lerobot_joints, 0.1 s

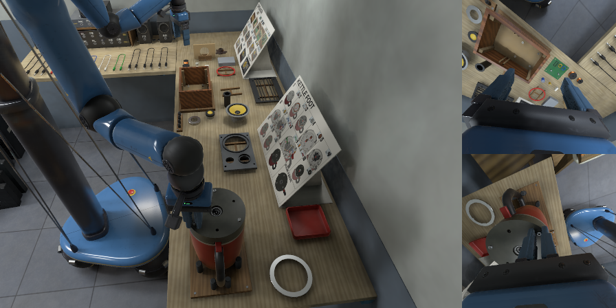R joints 63 19 88 0 -107 -129, 290 -631 232, 0 0 -100, -91 41 0, 14. L joints 12 18 97 0 -114 -3, 521 309 270, 0 0 -100, -16 99 0, 94. Torso joints 827. Base. Camera 229 -1019 841, 27 66 -70, 93 -38 0
{"right_j1.pos": 63.2, "right_j2.pos": 18.5, "right_j3.pos": 88.4, "right_j4.pos": -0.1, "right_j5.pos": -106.8, "right_j6.pos": -128.7, "right_grip.pos": 15, "left_j1.pos": 12.0, "left_j2.pos": 17.7, "left_j3.pos": 96.6, "left_j4.pos": 0.0, "left_j5.pos": -114.4, "left_j6.pos": -2.8, "left_grip.pos": 100, "t1.pos": 826.6, "forward.pos": 0.0, "left.pos": 0.0, "turn_left.pos": 0.0}

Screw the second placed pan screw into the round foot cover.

{"right_j1.pos": 63.1, "right_j2.pos": 18.5, "right_j3.pos": 88.3, "right_j4.pos": -0.1, "right_j5.pos": -106.7, "right_j6.pos": -128.7, "right_grip.pos": 0, "left_j1.pos": 12.0, "left_j2.pos": 17.8, "left_j3.pos": 96.5, "left_j4.pos": 0.0, "left_j5.pos": -114.4, "left_j6.pos": -2.8, "left_grip.pos": 100, "t1.pos": 826.6, "forward.pos": -0.1, "left.pos": 0.0, "turn_left.pos": 0.0}
